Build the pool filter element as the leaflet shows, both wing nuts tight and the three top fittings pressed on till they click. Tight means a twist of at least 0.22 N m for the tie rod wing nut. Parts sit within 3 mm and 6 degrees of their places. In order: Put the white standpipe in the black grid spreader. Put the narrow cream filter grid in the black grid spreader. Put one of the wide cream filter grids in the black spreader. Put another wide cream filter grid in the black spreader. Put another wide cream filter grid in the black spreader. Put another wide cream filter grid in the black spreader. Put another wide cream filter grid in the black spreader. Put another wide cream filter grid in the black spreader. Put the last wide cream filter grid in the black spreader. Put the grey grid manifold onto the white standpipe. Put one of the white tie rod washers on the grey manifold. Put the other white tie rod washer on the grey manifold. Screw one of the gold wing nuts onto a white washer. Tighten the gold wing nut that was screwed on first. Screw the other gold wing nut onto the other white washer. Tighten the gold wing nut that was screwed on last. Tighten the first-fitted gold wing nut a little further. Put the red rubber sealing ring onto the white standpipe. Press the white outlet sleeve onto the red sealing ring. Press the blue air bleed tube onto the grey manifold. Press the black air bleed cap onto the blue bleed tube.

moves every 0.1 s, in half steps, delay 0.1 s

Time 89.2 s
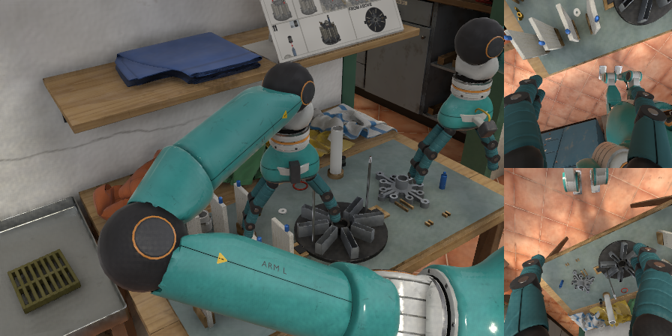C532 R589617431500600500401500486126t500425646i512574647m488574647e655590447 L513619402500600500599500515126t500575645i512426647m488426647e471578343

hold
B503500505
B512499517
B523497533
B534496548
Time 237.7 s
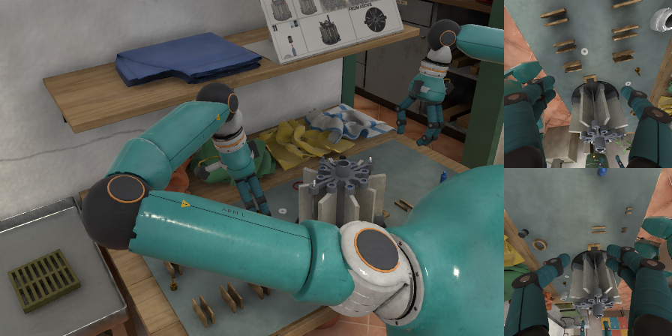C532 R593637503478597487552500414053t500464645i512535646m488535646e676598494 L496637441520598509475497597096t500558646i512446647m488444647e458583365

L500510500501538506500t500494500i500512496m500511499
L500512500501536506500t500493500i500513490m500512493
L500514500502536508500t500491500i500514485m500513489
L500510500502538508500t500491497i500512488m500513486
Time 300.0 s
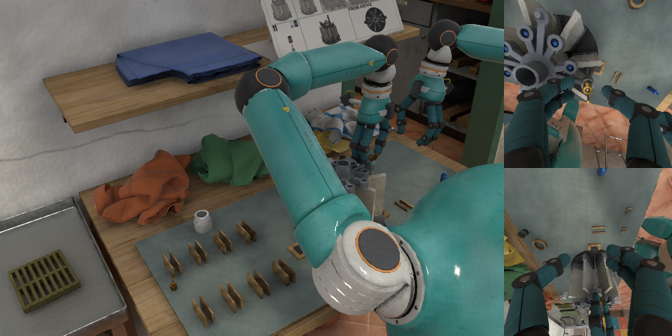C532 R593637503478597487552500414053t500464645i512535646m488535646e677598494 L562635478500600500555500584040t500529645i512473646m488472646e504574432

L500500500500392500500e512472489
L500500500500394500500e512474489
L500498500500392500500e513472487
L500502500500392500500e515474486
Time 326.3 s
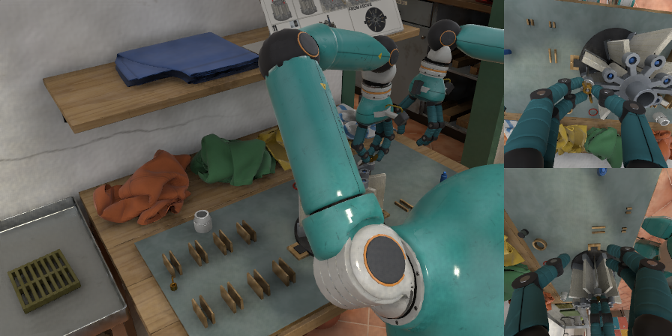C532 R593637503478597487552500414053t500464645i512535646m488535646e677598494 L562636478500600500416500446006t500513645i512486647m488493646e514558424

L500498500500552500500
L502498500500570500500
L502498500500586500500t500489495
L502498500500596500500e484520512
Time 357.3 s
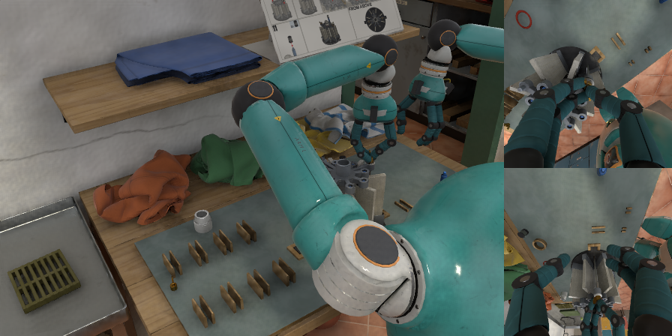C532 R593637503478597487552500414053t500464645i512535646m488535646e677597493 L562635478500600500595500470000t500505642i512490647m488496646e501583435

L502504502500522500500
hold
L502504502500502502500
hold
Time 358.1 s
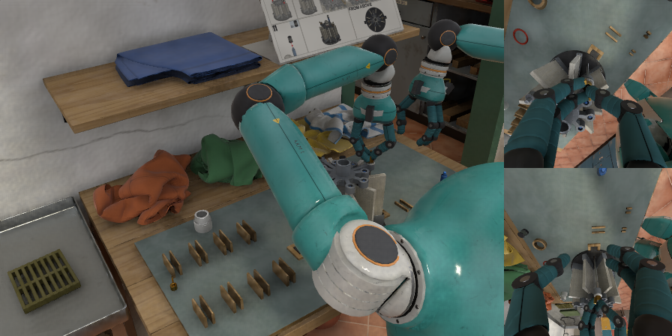C532 R593637503478597487552500414053t500464645i512535646m488535646e677597493 L562635478500600500587500450000t500505642i512490647m488496646e501585436

L502504502500536502500
L502504500500522500500
L502504500500508500500
hold
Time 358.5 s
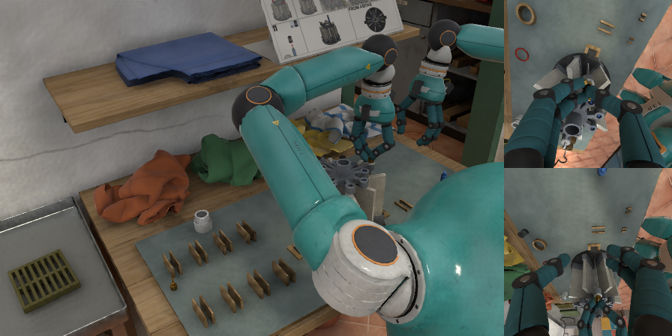C532 R593637503478597487552500414053t500464645i512535646m488535646e677597493 L562635478500600500573500432000t500505642i512490647m488496646e501586436

hold
L502504502500516502500
L502504502500532502500
L502504500500536500500
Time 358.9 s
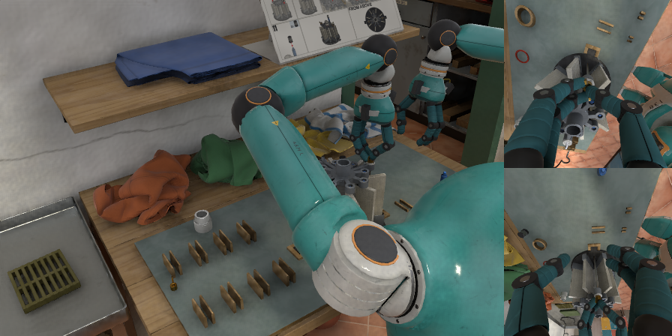C532 R593637503478597487552500414053t500464645i512535646m488535646e677597493 L562635478500600500570500428000t500505642i512490647m488496646e501586436

L502504500500534500500
L502504500500522500500
Lm500514492
hold
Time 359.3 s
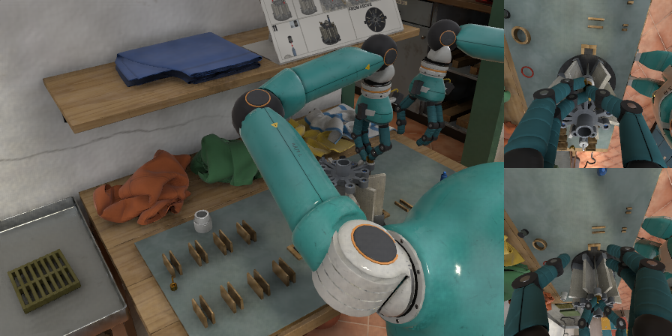C532 R593637503478597487552500414053t500464645i512535646m488535646e677597493 L562635478500600499551499414000t500505642i512490647m488496646e501588437

hold
L502504500502516502500
L502504500502532500500
L502504500500538500500
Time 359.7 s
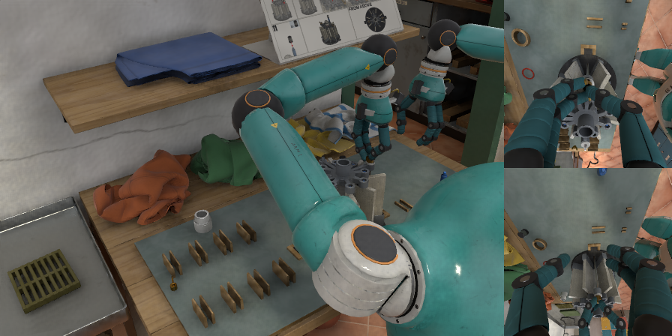C532 R593637503478597487552500414053t500464645i512535646m488535646e677597493 L562635478500600500548500412000t500505642i512490647m488496645e501588437

L502504502500536500500
L502504500500522500500
hold
hold
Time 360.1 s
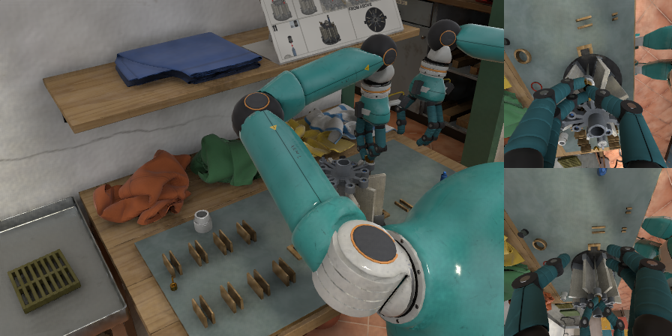C532 R593637503478597487552500414053t500464645i512535646m488535646e677597493 L562635478500600500526500403000t500505642i512490647m488496645e501589437

L502504500500516502500
L502504500500532502500e502498500
L502504500500538500500
L502504500500536500500
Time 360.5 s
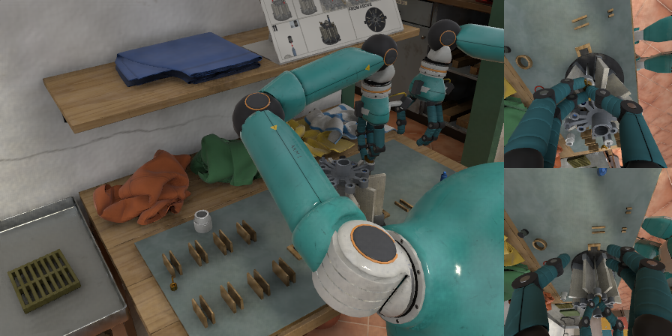C532 R593637503478597486552500414053t500464645i512535646m488535646e677598494 L562635478500600500511500401000t500505642i512490646m488496645e501589437

L502504500502522500500
hold
hold
L502504500500516500500
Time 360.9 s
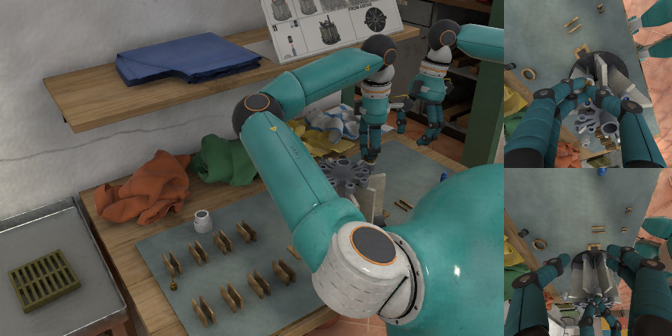C532 R593637503478597487552500414053t500464645i512535646m488535646e677597494 L562635478500600500498500400000t500506642i512490646m488496645e501590437

L502504500500532500500
L502504500500538500500
L502504500500536500500
L502504500500522500500
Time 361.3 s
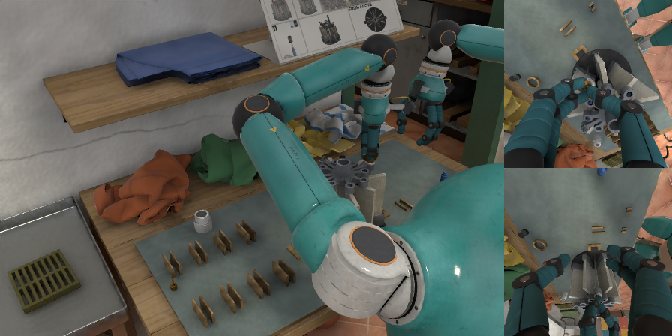C532 R593637503478597487552500414053t500464645i512535646m488535646e677598494 L562635478500600500480500402000t500505642i512490646m488496645e501591438

Lt500484490m500513493
hold
hold
L502504498502516500500
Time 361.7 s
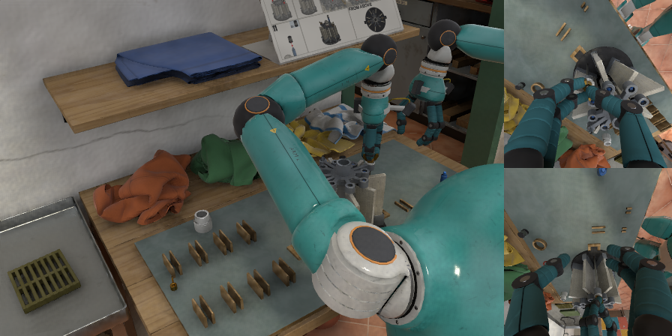C532 R593637503478597487552500414053t500464645i512535646m488535646e677598494 L562635478500600499471499404000t500506642i512490646m488496645e501591438

L502504498502530500500
L502504500500534500500
L502504500500532500500
L502504500500522500500
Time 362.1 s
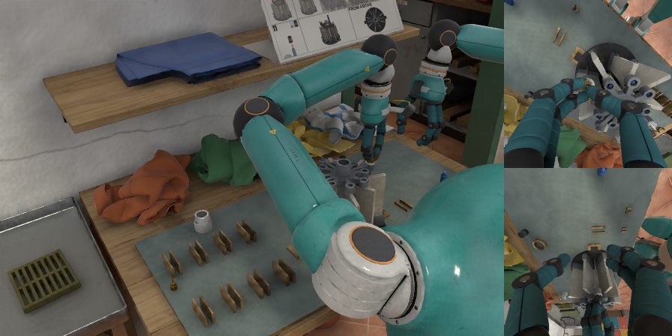C532 R593637503478597487552500414053t500464645i512535646m488535646e677598494 L562635478499600500452499412000t500506642i512490646m488496645e501592438

hold
hold
L502504498502514498500
L502504498500528498500
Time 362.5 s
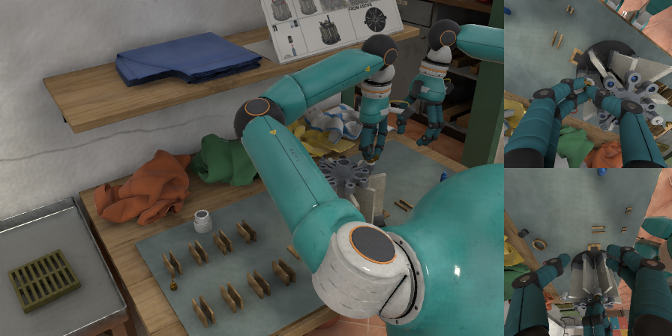C532 R593637503478597487552500414053t500464645i512535646m488535646e677598494 L562635478500600500443500418000t500505642i512490646m488496645e501593438

L502504500500536500500
L502504500500534500500
L502504498500522500500
hold
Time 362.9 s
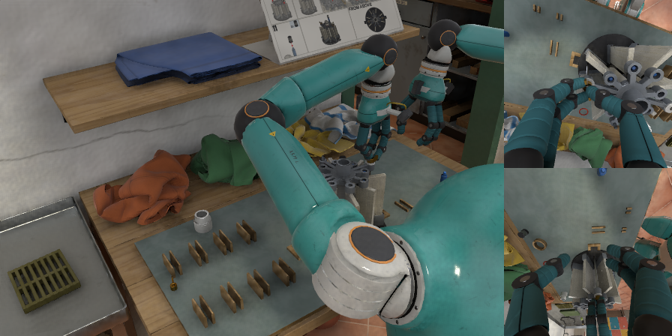C532 R593637503478597487552500414053t500464645i512535646m488535646e677598494 L562635478499600500428499431000t500505642i512490646m488496645e501594439

hold
Lt500488493i500515493m500510495
Lt500496498i500505498m500503499
Lt500501500i500499500m500499500
Lt500502500i500498500m500498500
Lt500504501i500497500m500497500
Lt500505501i500496500m500496500
Lt500519503i500488500m500482500
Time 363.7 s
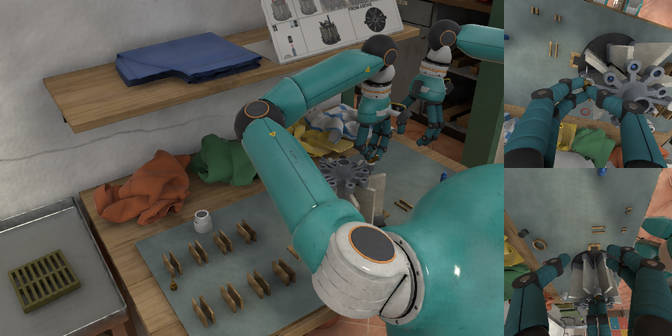C532 R593637503478597487552500414053t500464645i512535646m488535646e677598494 L562635478499600500426499432000t500506641i512487647m488493646e501594439

Lt500528504i500486500m500479501
Lt500531504m500483501
Lt500512502
L500500500502498500500t500499501m500497500
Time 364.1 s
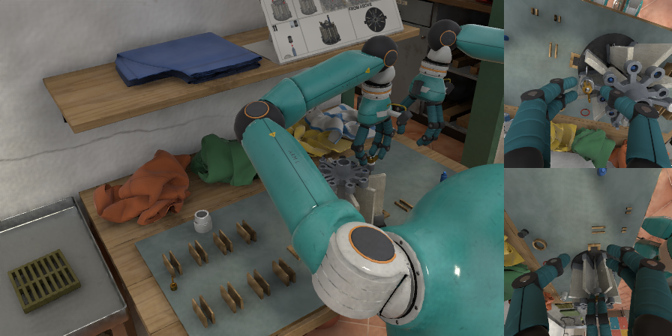C532 R593637503478597487552500414053t500464645i512535646m488535646e677598494 L562636478499600500426499432044t500535645i512474647m488474647e501594439

L500502500502490500500t500493500
L498502500500480500500
L498502500500472500500
L500500500500464500500
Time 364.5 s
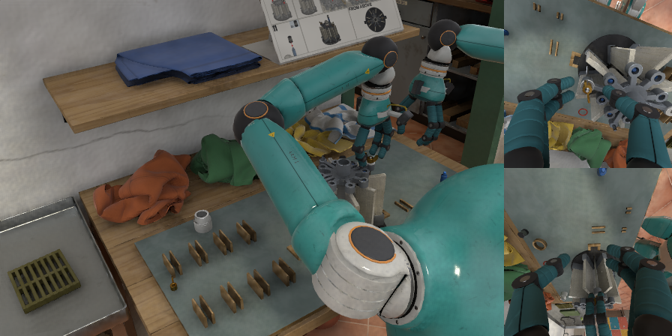C532 R593637503478597487552500414053t500464645i512535646m488535646e677598494 L562636478499600500432500427040t500530645i512472647m488472647e501594439

L502500500500446500500e499488496
L502500500500430500500e501484496
L500500500500414500500e499484494
L500502500500402498500e499484494
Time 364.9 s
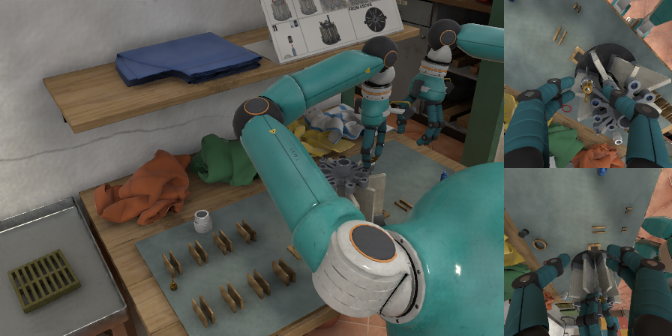C532 R593637503478597487552500414053t500464645i512535646m488535646e677597494 L562636478499600500472500404040t500529645i512472647m488472647e501591438

L500500500500396500500
L500498498500396500500
L502498498502396500500
L500500500500394500500
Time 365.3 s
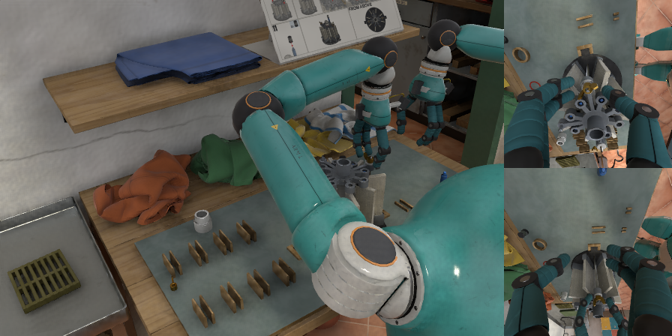C532 R593637503478597487552500414053t500464645i512535646m488535646e677598494 L562636478500600500538500407040t500529645i512472647m488472647e501588437

L502500500500396500500
L502500500500396500500
L502500500500396500500e504476491
L500500500500394500500e504474491
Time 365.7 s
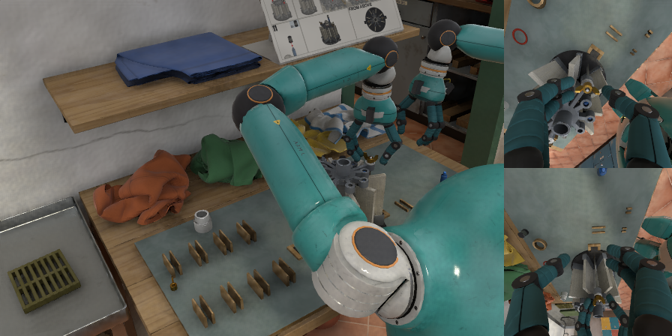C532 R593637503478597487552500414053t500464645i512535646m488535646e677598494 L563636478500600500592500461040t500529645i512472647m488472647e501585436

L500500502502396500500e504476491
L500500502502398500500
L500502500500406500500
L500498500500420500500
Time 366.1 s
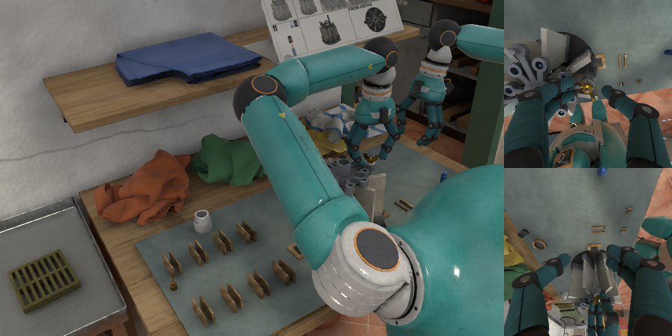C532 R593637503478597486552500414053t500464645i512535646m488535646e677598494 L563636478500600500593500537040t500529645i512472647m488472647e502580434

L500500500500438500500
L500500500500458500500
L500500502500478500500
hold
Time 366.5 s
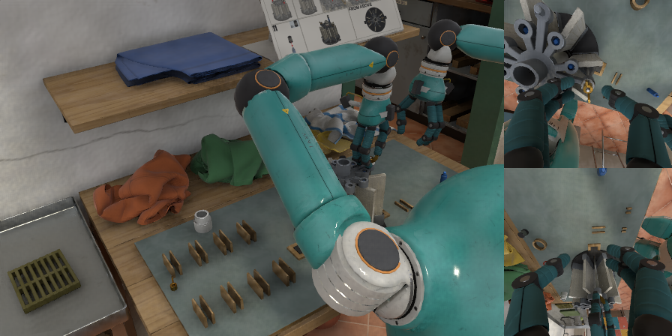C532 R593637503478597487552500414053t500464645i512535646m488535646e677598494 L563636478500600500566500575040t500529645i512472647m488472647e503577433

hold
hold
L500500498500500500500t500495500i500505500m500505500
hold
L500500500t500495500i500505500m500505500
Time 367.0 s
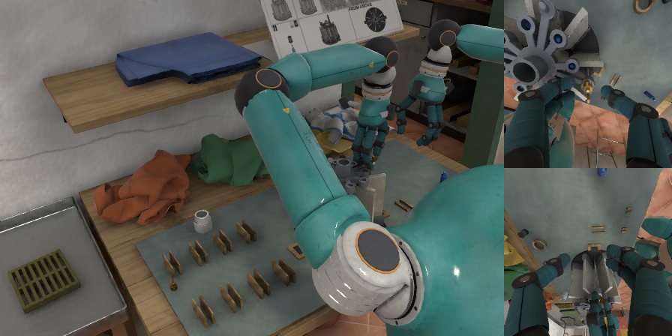C532 R593637503478597487552500414053t500464645i512535646m488535646e677598494 L563636478500600500563500577035t500527645i512474647m488474647e503577433

Lt500495500i500505500m500505500
Lt500495500i500505500m500505500
Lt500495500i500505500m500505500
Lt500495500i500505500m500505500
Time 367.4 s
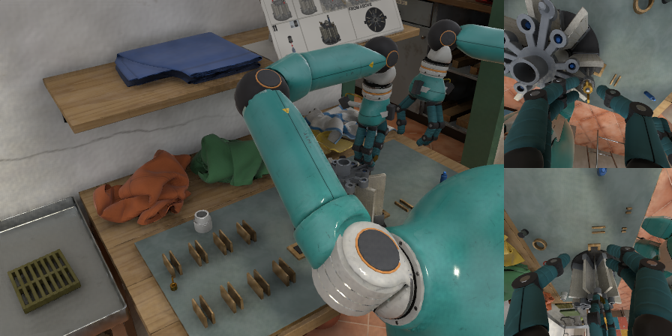C532 R593637503478597487552500414053t500464645i512535646m488535646e677598494 L563636478500600500563500577023t500521645i512480647m488480647e503577433

Lt500496500i500505500m500505500
Lt500496500i500505500m500505500
Lt500496500i500505500m500505500
Lt500496500i500505500m500505500
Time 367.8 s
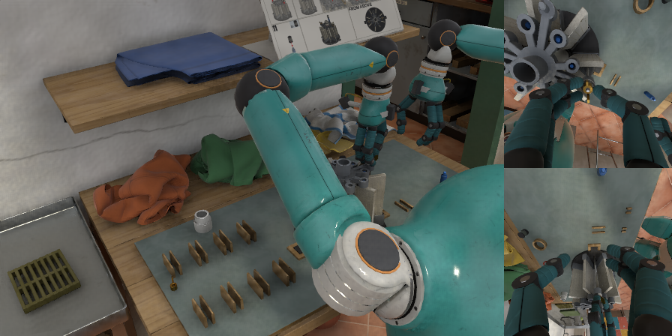C532 R593637503478597487552500414053t500464645i512535646m488535646e677598494 L563636478500600500563500577013t500516645i512486647m488486647e503577433

Lt500501500i500505500m500505500
Lt500501500i500505500m500505500
Li500501500m500505500
Lm500505500
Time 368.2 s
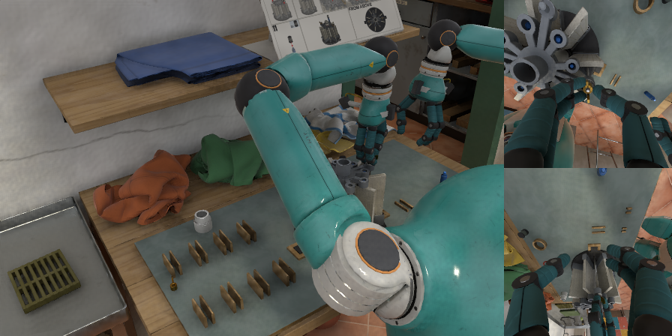C532 R593637503478597487552500414053t500464645i512535646m488535646e677598494 L563636478500600500563500577008t500516646i512490647m488491647e503577433

Lt500495498i500505498m500504498
Lt500487495i500511496m500508496
Lt500486494i500512495m500509495
Lt500486494i500514494m500510495
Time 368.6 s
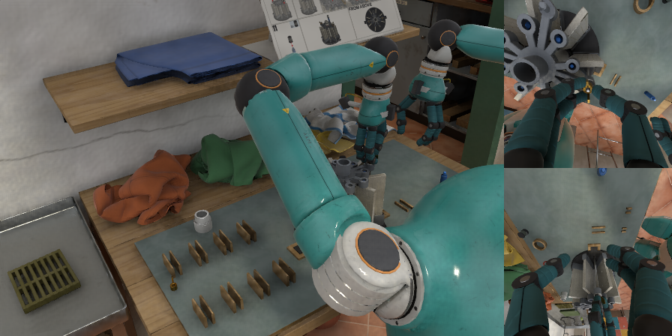C532 R593637503478597487552500414053t500464645i512535646m488535646e677598494 L563636478500600500563500577004t500514645i512490647m488494646e503577433

Lt500485493i500515493m500510495
Lm500510495
hold
hold
hold
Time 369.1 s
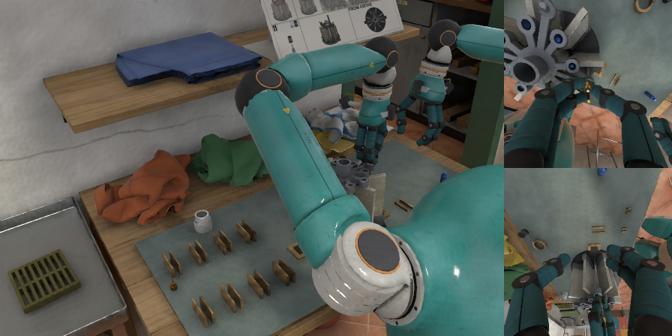C532 R593637503478597487552500414053t500464645i512535646m488535646e677598494 L563636478499600500563500577004t500513645i512491647m488494646e503577433

hold
L500500500500516500500
L500500500500530500500
L500500500500536500500
L500500500500536498500i500516493m500508497
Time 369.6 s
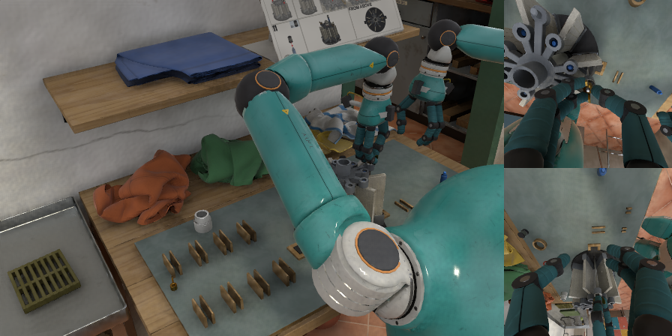C532 R593637503478597487552500414053t500464645i512535646m488535646e677598494 L563636478499600500576501565003t500513645i512490647m488495645e503578433

L500500500500522498500
hold
Lt500484493i500517492m500509496
Lt500482492i500519491m500510495
